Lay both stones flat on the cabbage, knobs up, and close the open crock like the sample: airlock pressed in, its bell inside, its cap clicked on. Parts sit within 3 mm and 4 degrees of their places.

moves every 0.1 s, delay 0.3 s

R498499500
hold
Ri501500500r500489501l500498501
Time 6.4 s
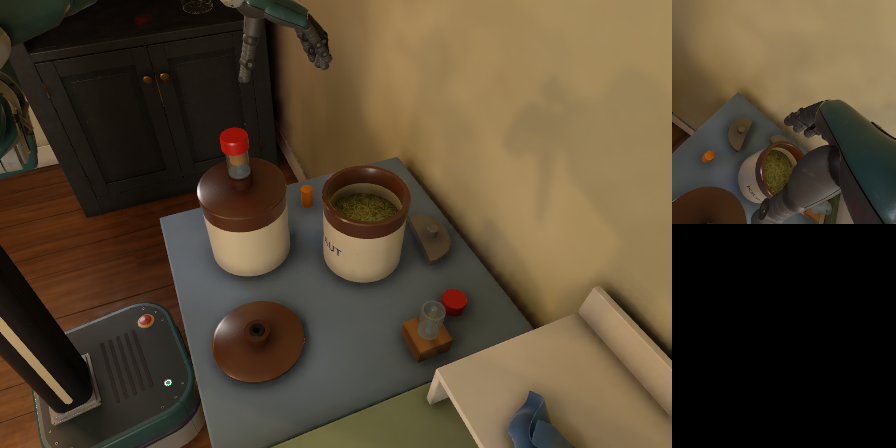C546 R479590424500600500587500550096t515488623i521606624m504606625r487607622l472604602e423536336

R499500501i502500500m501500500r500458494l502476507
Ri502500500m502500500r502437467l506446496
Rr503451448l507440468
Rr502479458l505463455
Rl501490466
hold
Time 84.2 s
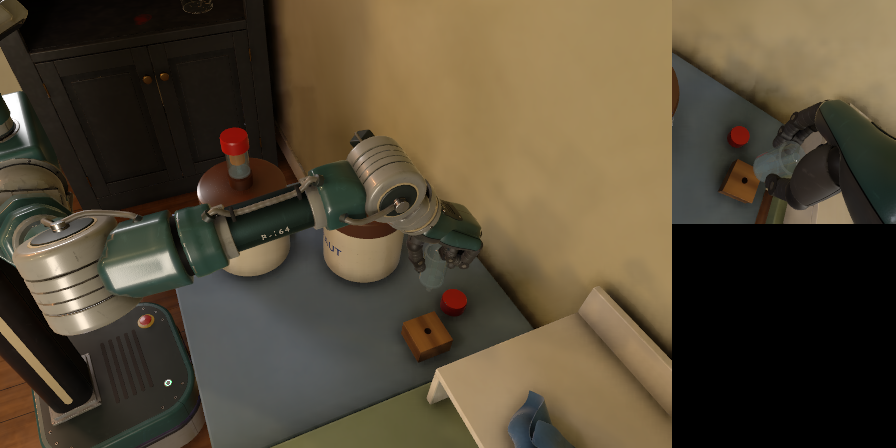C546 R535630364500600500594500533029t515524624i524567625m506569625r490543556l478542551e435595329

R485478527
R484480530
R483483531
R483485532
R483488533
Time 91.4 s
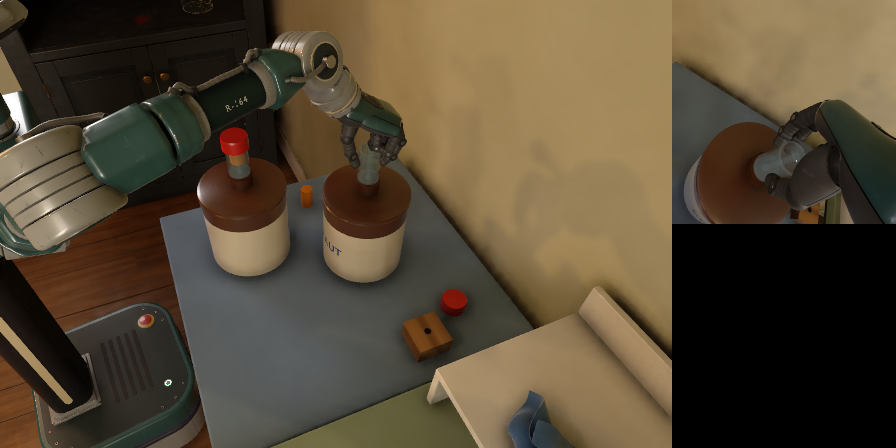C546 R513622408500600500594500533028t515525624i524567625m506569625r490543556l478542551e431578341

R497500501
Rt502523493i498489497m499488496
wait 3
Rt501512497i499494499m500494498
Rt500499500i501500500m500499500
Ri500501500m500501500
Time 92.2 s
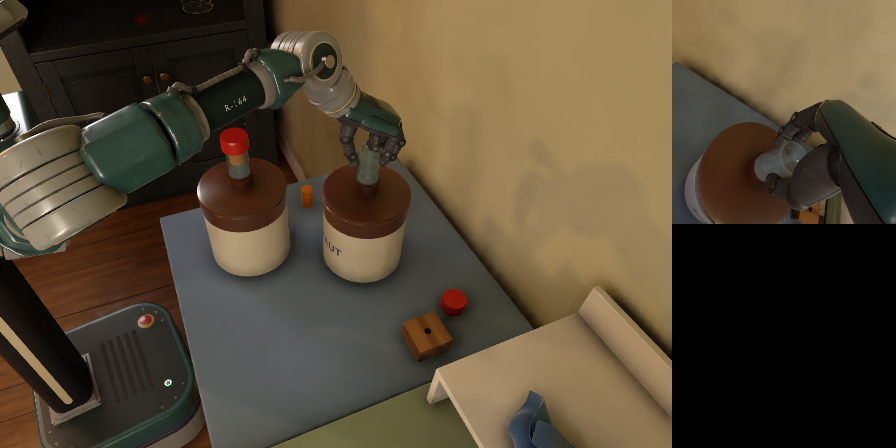C546 R513622408500600500594500533028t515525624i524568625m506569625r490543556l478542551e430578341

Rt500499500i500501500m500501500
Rt500498500i500502500m500502500
Rt500497500i500503500m500502500
Rt500492500i500509500m500509500r500500503l500498502
Rt500489500i500512500m500511500r500499504l501497503
Rr500498507l501498505
Rm501503500
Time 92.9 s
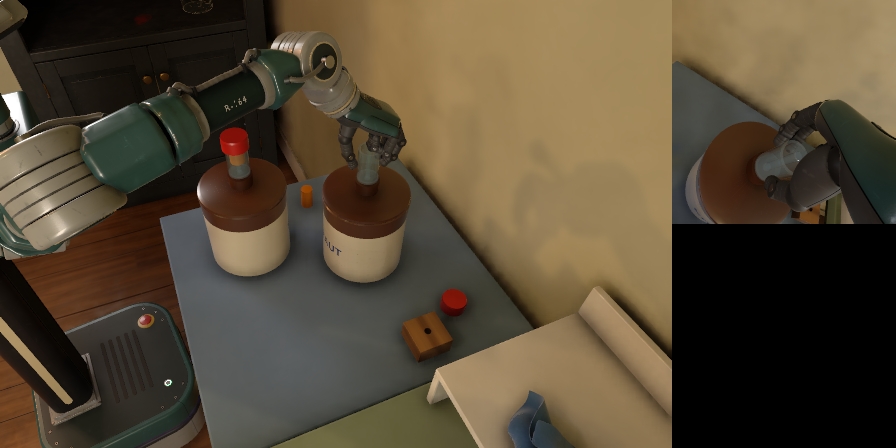C546 R513622408500600500594500533035t515522624i524571625m506573625r490543556l478542551e431578341

Rr499501503l500499503
Rr500500502l500500502
Rr500500502l500500502
Rr500499502
Rl500500502
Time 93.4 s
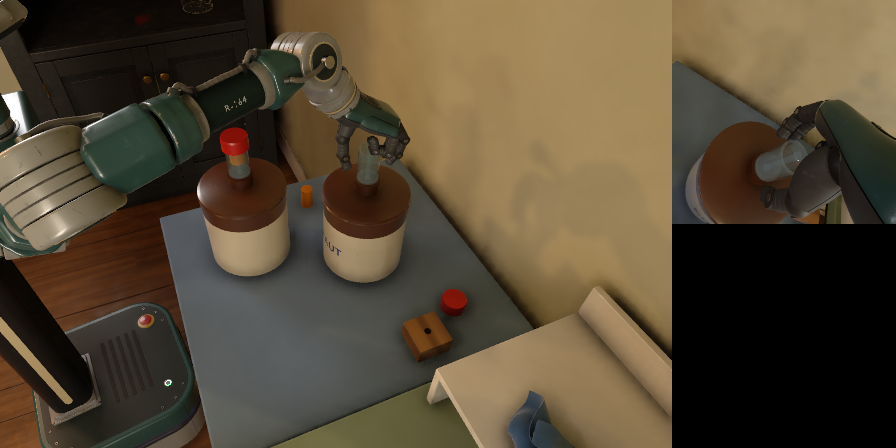C546 R513622408500600500594500533057t515511624i524583625m507583625r490542563l479538557e431578341

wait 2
R499495501
R499491501
R498486501
R498482501
R499480500
R499481500
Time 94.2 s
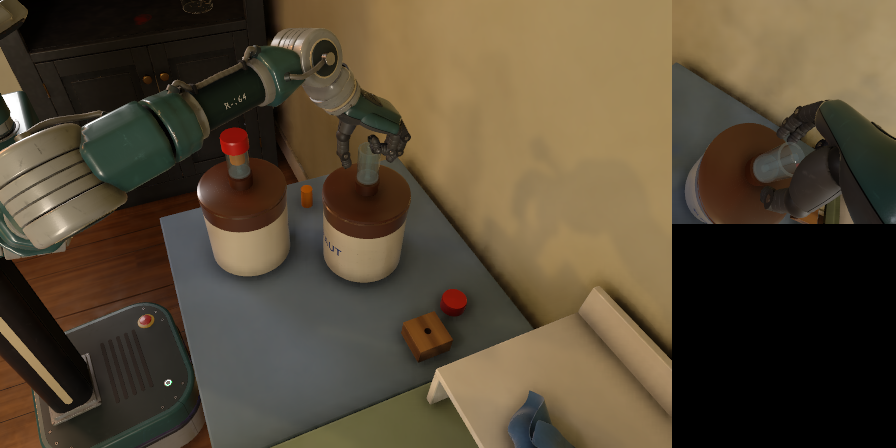C546 R513621408500600500594500533057t515511624i524583625m507583625r490541566l478539560e430578342

R499483500
R500485499
R499488499
R498492500
R499495500
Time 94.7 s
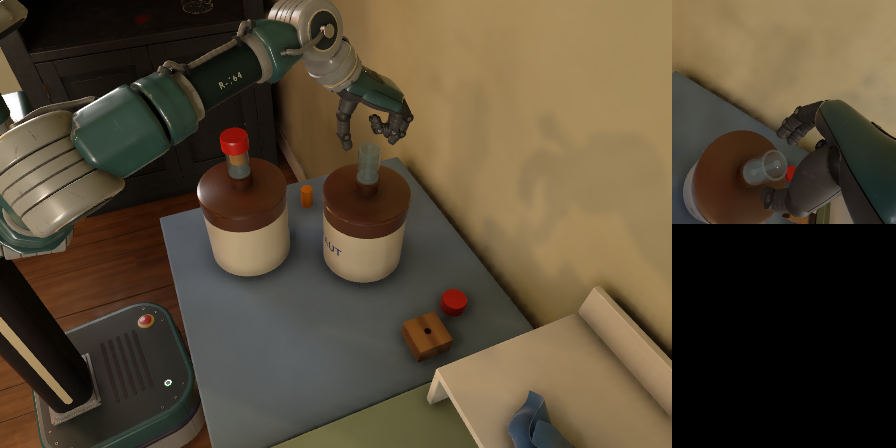C546 R513611408500600500594500533057t515511624i524583625m507583625r490541566l478539560e430576344

hold
hold
hold
hold
Rt500498501i498504501m499495499
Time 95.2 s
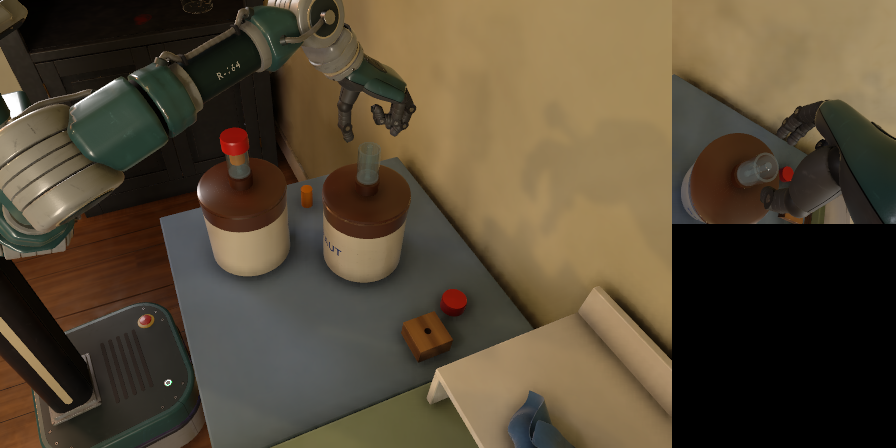C546 R513608408500600500594500533057t515511624i524583625m507583625r490541566l478539560e430575345

Rt500491501i496511501m498482489
Rt500483501i494517500m499468472
Rt501481499i494517498m500469461
Ri495510497m503482464
Rt500494498m502494479
Rm500499491
Rm500500497
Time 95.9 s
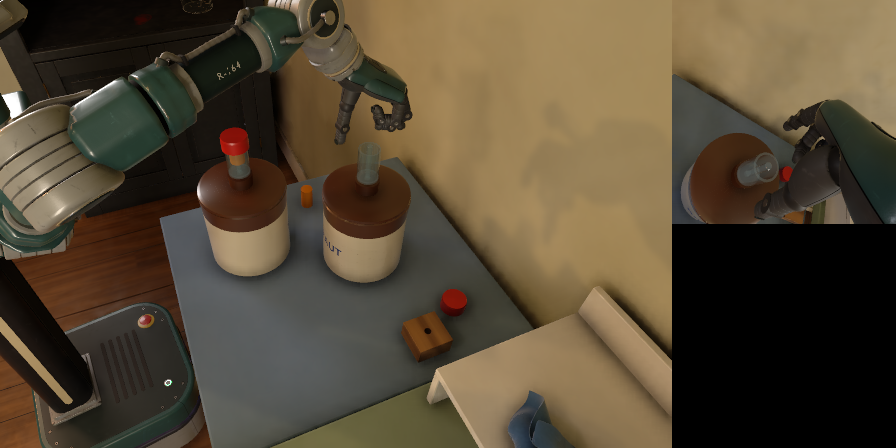C546 R513608408500600500594500533067t515494625i518602625m505550597r490541566l478539560e430575345

hold
R498499501500499500500t500509501i500498500
R497499503500496500500t500514501i500492500
R495499505500493500500t500516501i500491500
R493499509500488500500t500514500i500493499
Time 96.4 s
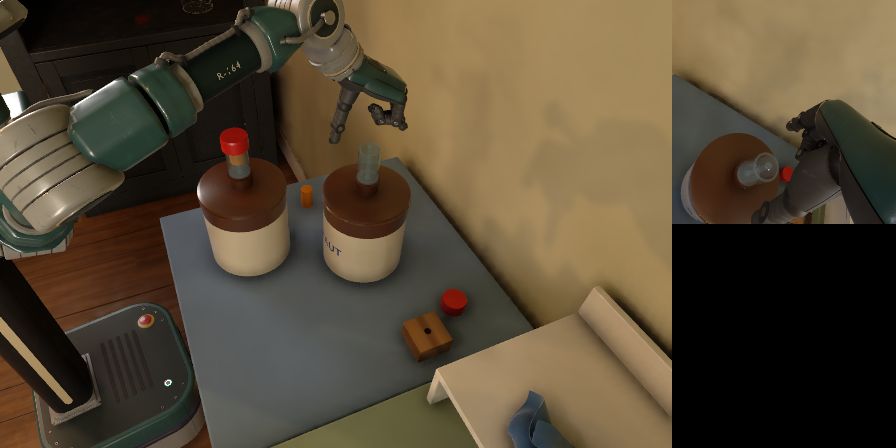C546 R513608408500600500594500533069t515488623i515601625m506544575r490541566l478539560e430575345

R490499512500485500500t500514500i500492499
R489499514501484501500t500513500i500489500
R487499515501484501500t500505500i500488500
R486499516500483501500t500502500i500495500
R485500517500483501500t500502500i500495500
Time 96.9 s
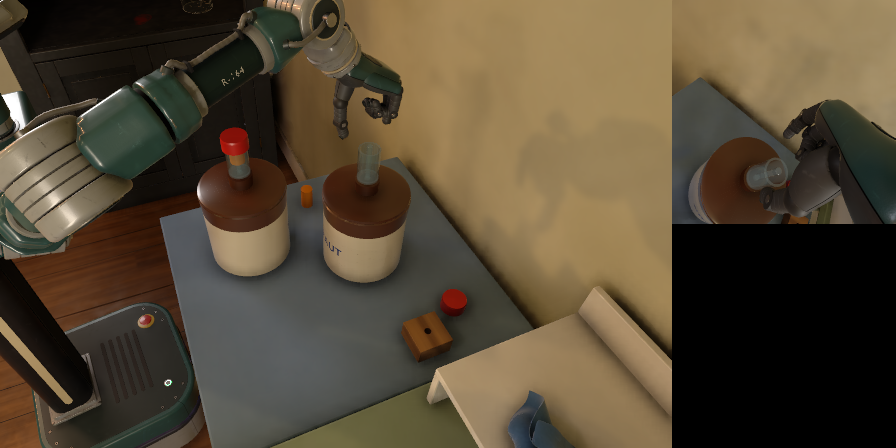C546 R510608412499600500586500551038t515512624i515586625m506544575r490541566l478539560e431577344

R486500517501484501500
R485499517501484501500t500503500i500495500m500500499
R483500518501484501500t501512498i501486497m500500497r500500498l501501498
R482502519500484501500t500502500i500497500m500499500r500499500l501500500
R480506522500484501500t500497501i500505501m500500501r500500501
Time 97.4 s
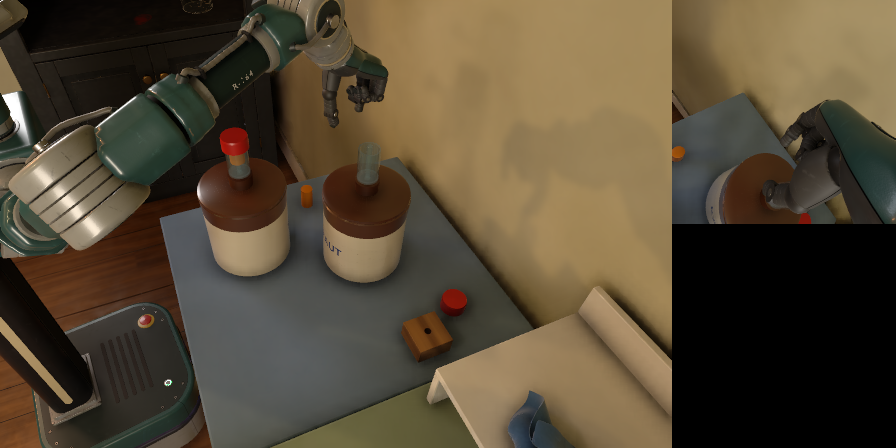C546 R504608421497600500567501574027t515518624i515575626m506544575r490541566l478539560e435580344

R479509525500483501500i499508501l500500501
R477512526500484501500t500497500
R477514525500485502500
R478519523501485502500
R482524519501486501500
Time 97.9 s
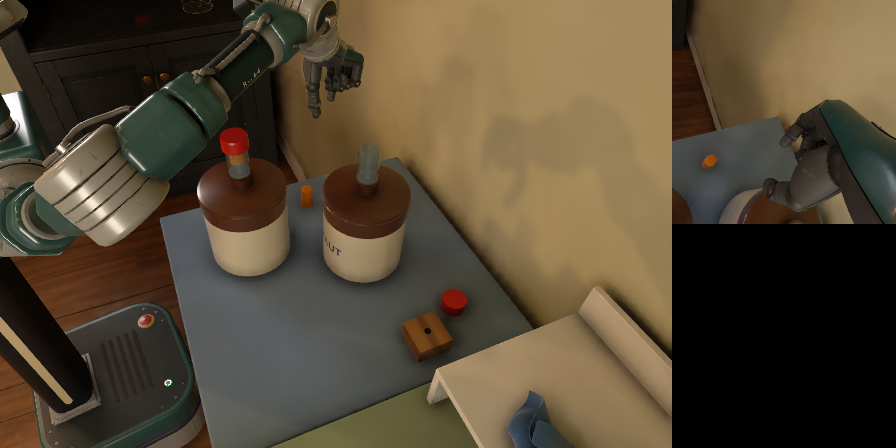C546 R494611432496600499541503591025t515519625i515575625m506544574r490540566l479539560e439582347

R488531511500490500500
R494535505500493500500
R498536501500495500500
R500536499500497500500
R500537499
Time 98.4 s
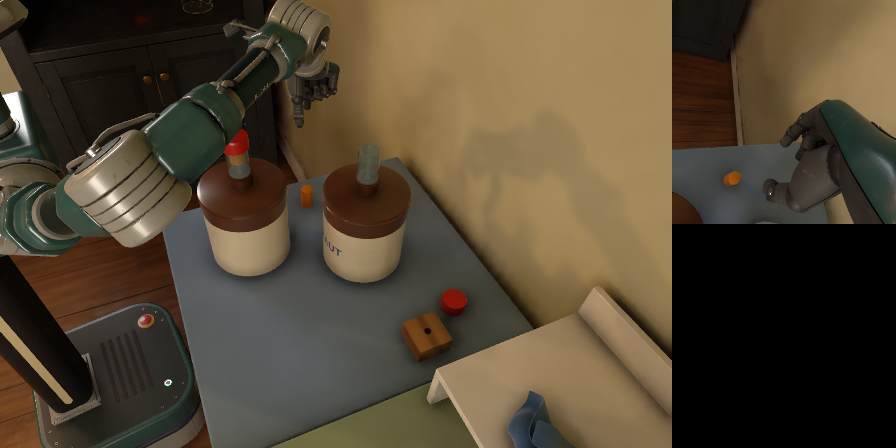C546 R485624441494600498519503598026t515518624i515575625m506544574r490541566l479539560e443586349

R499537499
R498532500
R497527501
R497520501
R498514501
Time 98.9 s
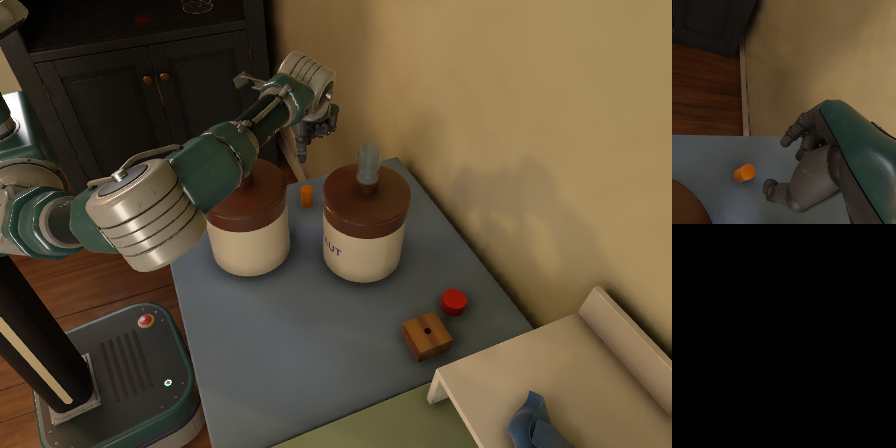C546 R486644441494600498515503599026t515518624i515575625m506544574r490541566l479539560e447593347

hold
R498502500500499500500
hold
hold
R499503501
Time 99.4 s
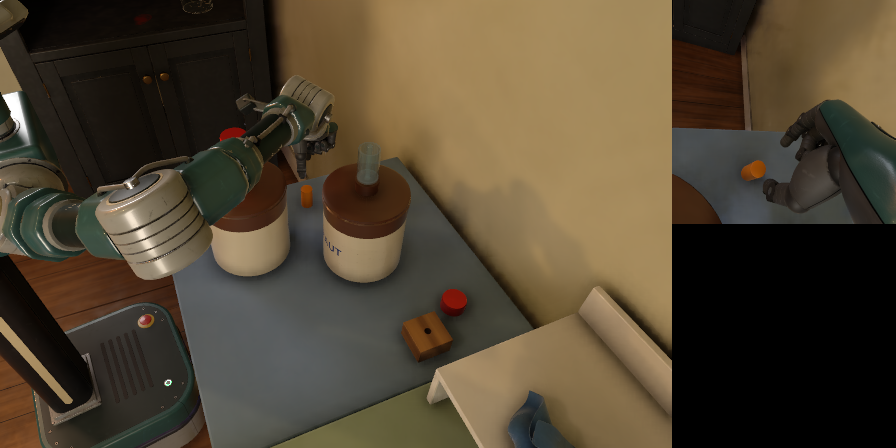C546 R485652441494600498515503599026t515518624i515575625m506544574r490541566l479539560e449596346

R499507501
R499513501
R499516501
R499517501
R500517501
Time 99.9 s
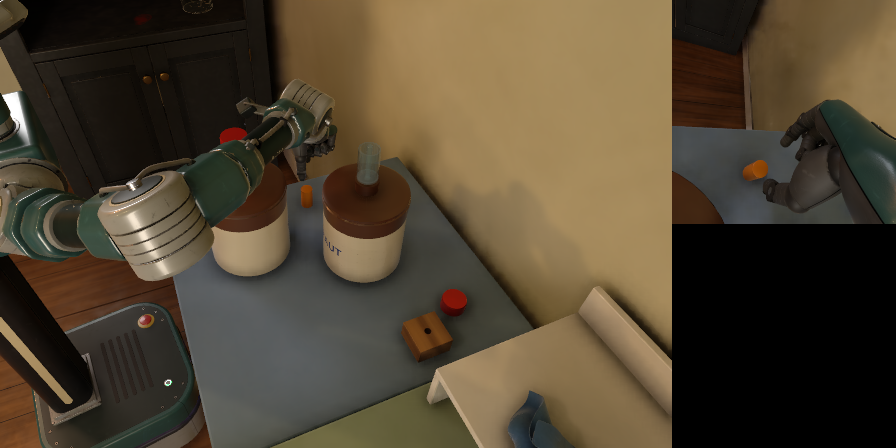C546 R485654441494600498514503599026t515518624i515575625m506544574r490541566l479539560e449596346

R500518501
R499518501
R498515502
R499513502
R499509501
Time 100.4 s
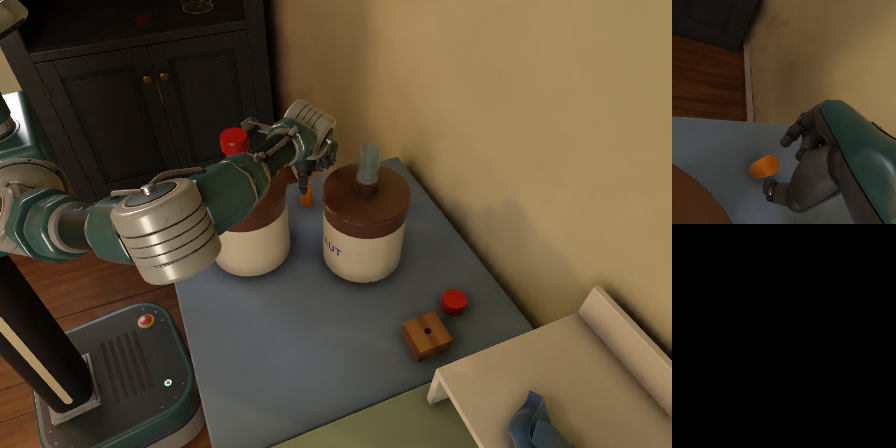C546 R486664442494600498514503599026t515518624i515575625m506544574r490541566l479539560e451599347

R498506501
R498503501
hold
hold
hold
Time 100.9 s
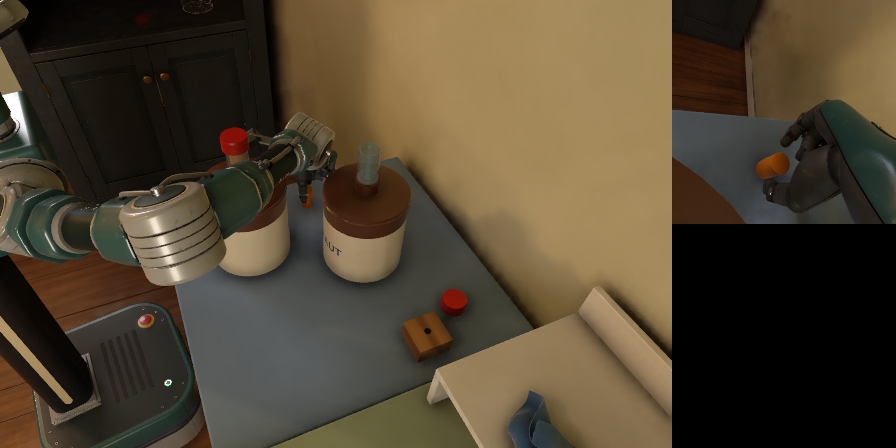C546 R485669442494600498514503599026t515518624i515575625m506544574r490541566l479539560e452601348

R500499499
R500499498
R500500498
hold
hold
hold
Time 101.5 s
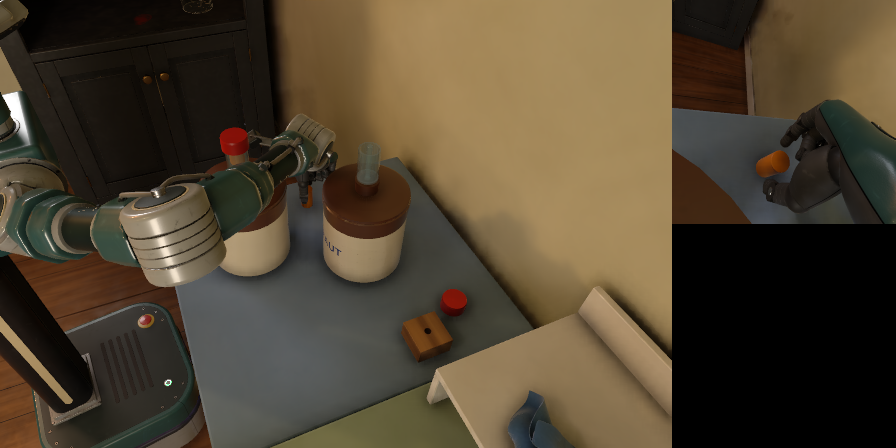C546 R486669442494600498514503599026t515518624i515575625m506544574r490541566l479539560e452601348

Rt500506500i500495500
Rt500512500i500489500
Rt500512500i500488500
Rt500502500i500498500
Rt500507498i501493498m500500498r500500498l500500498
Rt501513496i502487496m500500497r500500497l500500497
Rt501517495i502484495m500500497r500500497
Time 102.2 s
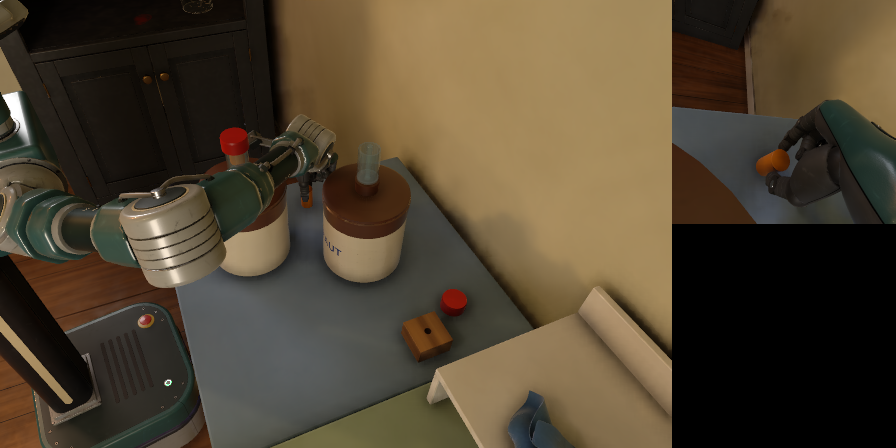C546 R486670442494600498514503599011t515528624i515566625m506544574r490541566l479539560e452601347

Rm500500497r500500497l501501497
Rm500500497r500500497
Rt502515496m500500497r500500497l501501498
Rm500500497r500500497l500500498
hold
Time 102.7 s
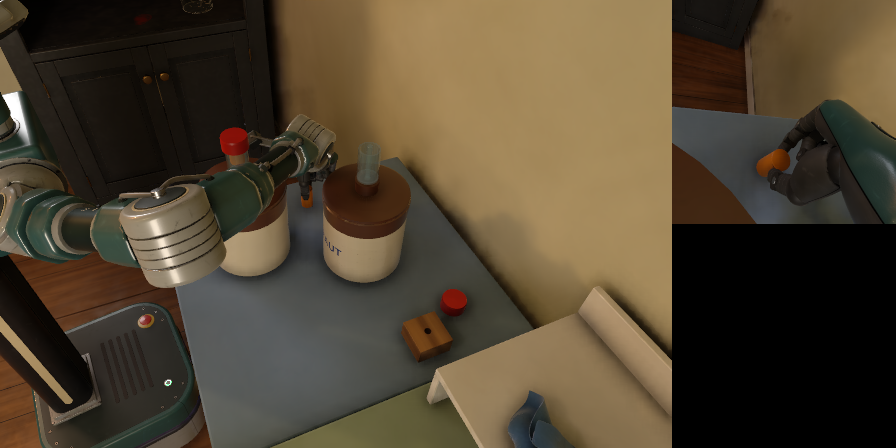C546 R486670442494600498514503599008t515531624i515563625m507544571r490540563l479539556e452601347

Rm500500497r500501497l500500498
hold
Rm500500497l500501498
hold
Rm500501498r500501499l500501499
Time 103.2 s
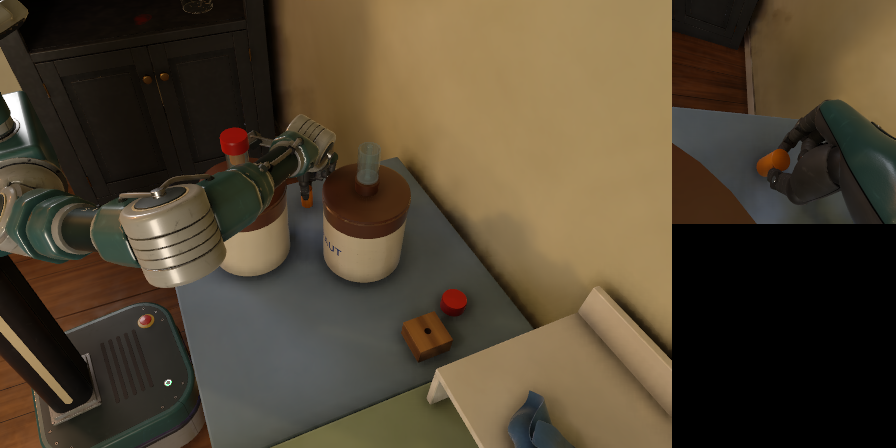C546 R486670442494600498514503599008t515531624i515564625m507544566r490541559l479540553e452601347

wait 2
R499496500
R499492500
R499491500
R499492500
R499492500
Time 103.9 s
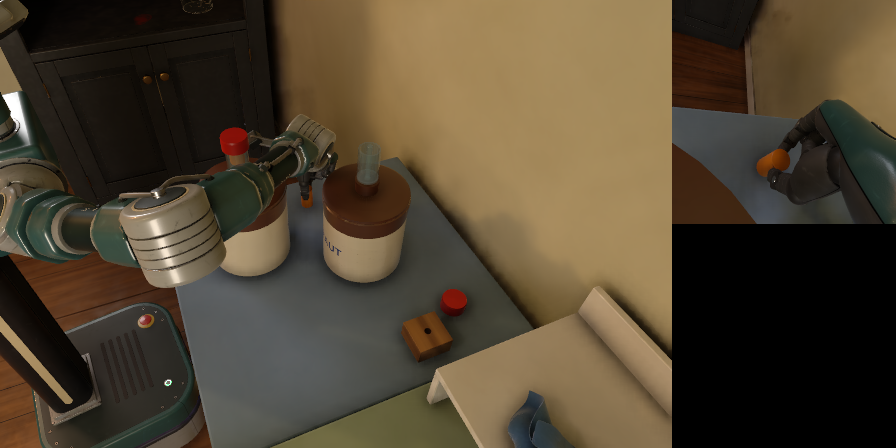C546 R486669442494600498514503599009t515531624i515564625m507545563r490542556l478541551e452601347

R499492500
hold
hold
hold
R499492500
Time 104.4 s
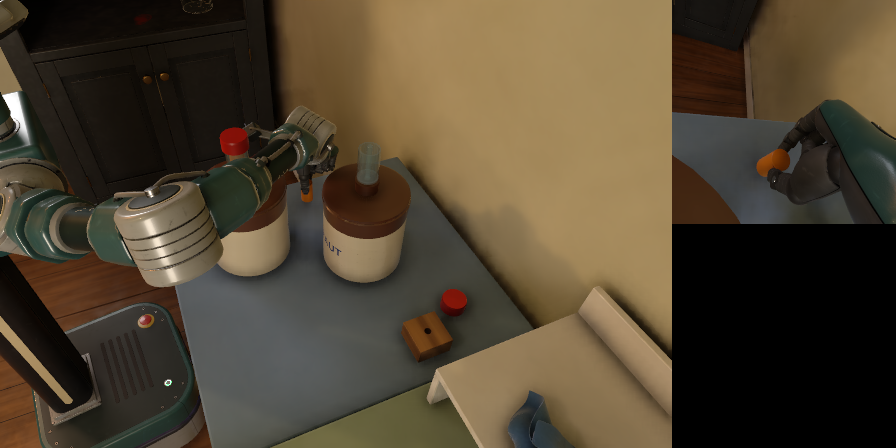C546 R486665442494600498514503599009t515531624i515564625m507545563r490542556l478541551e451600347

R499482499
R499472500e494490499
R500466500
R500463501
R499463501
